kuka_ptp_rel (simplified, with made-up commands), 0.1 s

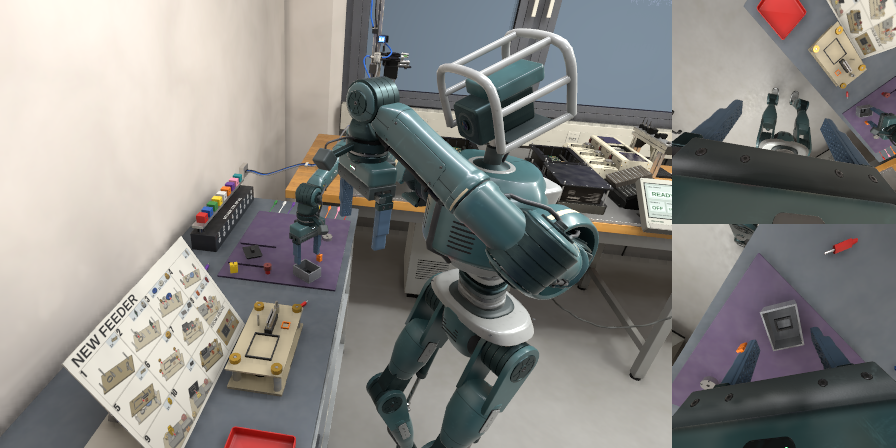R joints 52 91 -76 124 -103 70 -78, 302 -391 87, 0 0 -100, 92 40 0, 72. L joints 119 27 -76 88 -63 115 -109, 403 105 476, 0 0 -100, 0 -100 0, 110. Torso joints 451. Base. Camera 721 656 824, -39 -79 -48, -91 41 5

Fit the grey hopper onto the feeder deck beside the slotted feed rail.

R: PTP_REL {A1 -0.22, A2 -0.22, A3 -0.17, A4 -0.24, A5 -0.25, A6 -0.30, A7 -0.18}
